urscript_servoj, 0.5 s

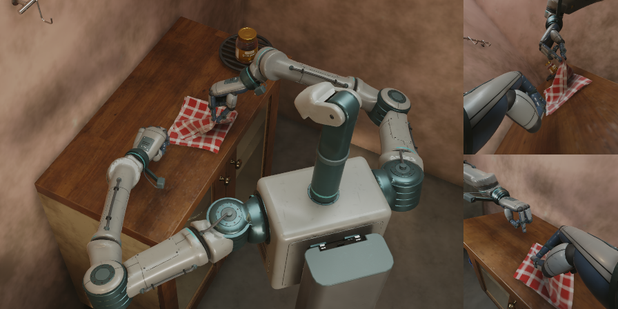R joints 77 26 110 94 -63 -68 24, 489 124 1002, -27 29 -92, 47 87 14, 0, tips 16 42 122, 17 55 121, 7 33 70, -8 29 64, -17 31 56. L joints 96 110 71 128 -30 -24 -62, 467 275 960, 46 -36 -81, -64 50 -58, 0, tips 22 -45 80, 18 -52 120, 6 -37 89, -9 -31 78, -20 -32 72. Torso joints 776. Camera -656 421 2358, 59 -18 -79, -27 -96 1
servoj([1.3464, 0.4612, 1.9150, 1.6401, -1.1062, -1.1912, 0.4198]) # right
rq_move(255) # right
set_thumb([0.016, 0.042, 0.122]) # right
set_index([0.017, 0.055, 0.121]) # right
set_middle([0.007, 0.033, 0.070]) # right
set_ring([-0.008, 0.029, 0.064]) # right
set_little([-0.017, 0.031, 0.056]) # right
servoj([1.6768, 1.9252, 1.2435, 2.2343, -0.5234, -0.4167, -1.0817]) # left
rq_move(255) # left
set_thumb([0.022, -0.045, 0.080]) # left
set_index([0.018, -0.052, 0.120]) # left
set_middle([0.006, -0.037, 0.089]) # left
set_ring([-0.009, -0.031, 0.078]) # left
set_little([-0.020, -0.032, 0.072]) # left
set_torso([0.776])

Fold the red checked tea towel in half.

set_thumb([0.018, 0.060, 0.114]) # right
set_index([0.020, 0.037, 0.114]) # right
set_little([-0.017, 0.031, 0.057]) # right
servoj([1.5585, 1.7921, 1.3074, 2.2330, -0.6940, -0.2707, -0.9680]) # left
set_thumb([0.021, -0.045, 0.080]) # left
set_index([0.018, -0.050, 0.119]) # left
set_middle([0.006, -0.036, 0.087]) # left
set_ring([-0.009, -0.032, 0.078]) # left
set_little([-0.020, -0.032, 0.071]) # left
